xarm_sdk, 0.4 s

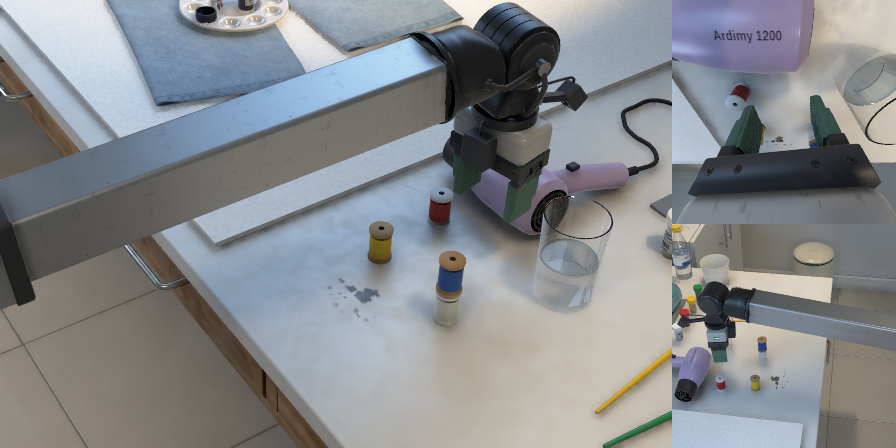R 37 1265 86, 0 0 -100, 98 18 0, 60. Camera 687 587 793, -63 45 -64, 57 82 2
arm.set_servo_cartesian([37.1, 1265.1, 86.1, 179.8, 0.1, 100.2])
arm.set_gripper_position(543)

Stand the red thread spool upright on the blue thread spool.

arm.set_servo_cartesian([-24.4, 1257.6, 73.4, 179.8, 0.1, 100.3])
